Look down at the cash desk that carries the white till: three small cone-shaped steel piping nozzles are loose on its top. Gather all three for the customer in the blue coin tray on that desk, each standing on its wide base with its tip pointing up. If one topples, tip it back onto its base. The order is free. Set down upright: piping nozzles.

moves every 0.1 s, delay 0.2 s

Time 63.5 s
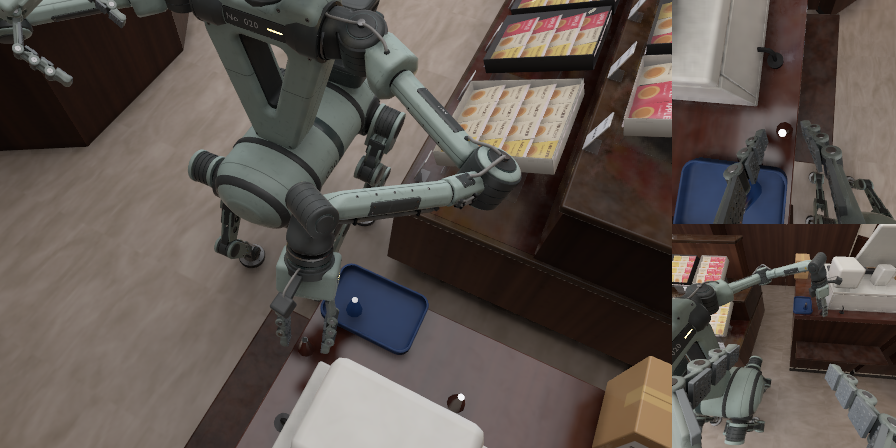C558 R409632408574559468450517415116e335662472 L488694317493593465402500519051e562669375

hold
hold
hold
hold
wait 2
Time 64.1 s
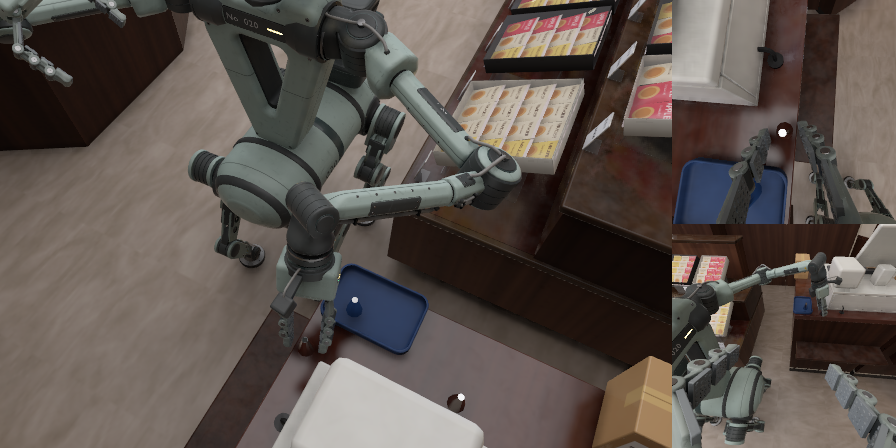C558 R409632408574559468450517415116e335662472 L488694317493593465402500519037e562670375

hold
hold
L500500500500500500493
L500500500500500500504
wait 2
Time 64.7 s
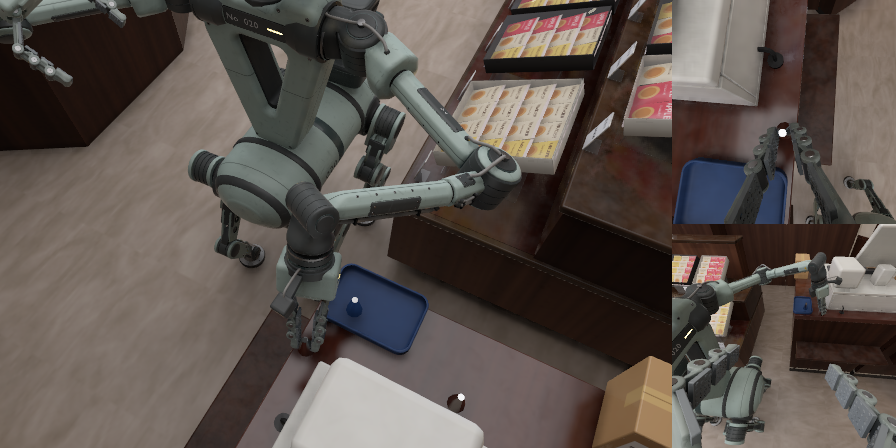C558 R409632408574559468450517415116e335662472 L488694317493593465402500519018e562670375

hold
hold
L500495500
L500488500
L501478500
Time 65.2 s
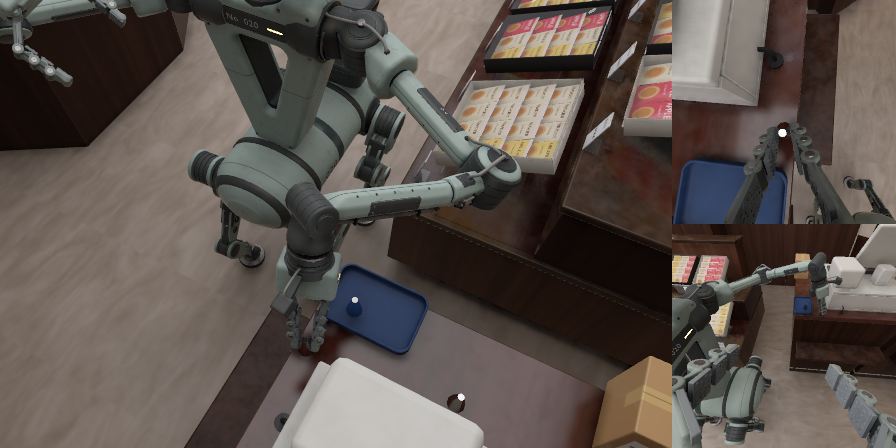C558 R409632408574559468450517415116e335662472 L488694317493593465402500519018e562670375

L504470503
L514470510501501500500
L526475518500502500500
L534486523500503500500
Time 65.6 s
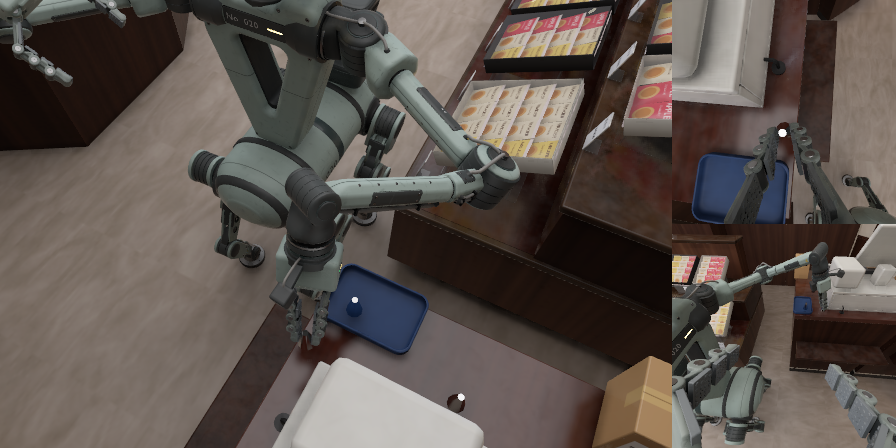C558 R409632408574559468450517415116e335662472 L488685318492593465402499519018e560667374

L538496526501503500500
L539501527501503500500
L538503526501503500500
L532512522501502500500
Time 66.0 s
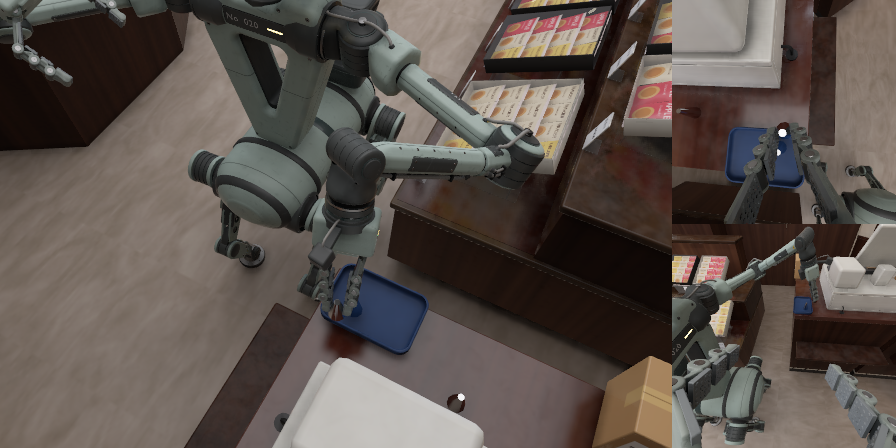C558 R409632408574559468450517415116e335662472 L502678327491593465403499523018e573664384

L525521517501502499500
L514522510
L505518504
L501510501
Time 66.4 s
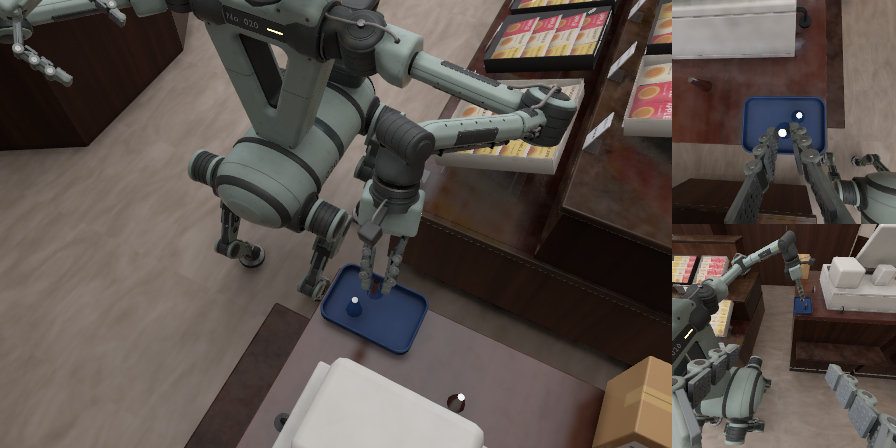C558 R409632408574559468450517415116e335662472 L517683337490593465404500527018e588659402

hold
hold
L500500500
L500501500
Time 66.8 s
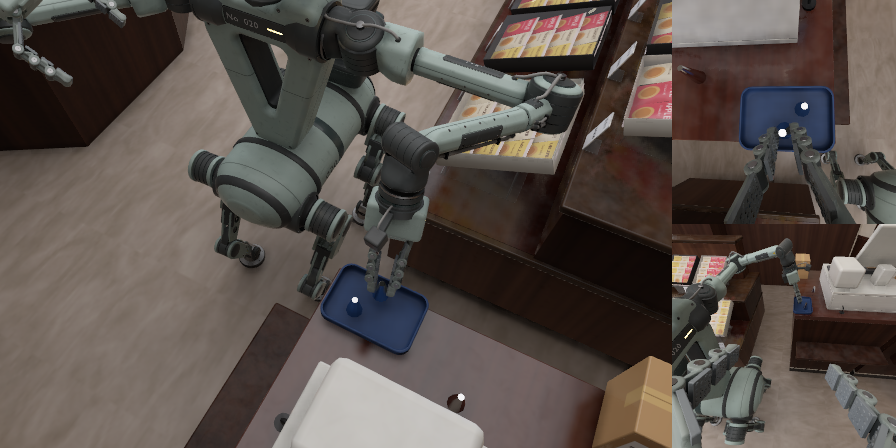C558 R410632408574559468450517415116e335662472 L518688338490593466404500527018e590658405

L500507500
L500513500
L500512500
L500507500500500501516
L500503500
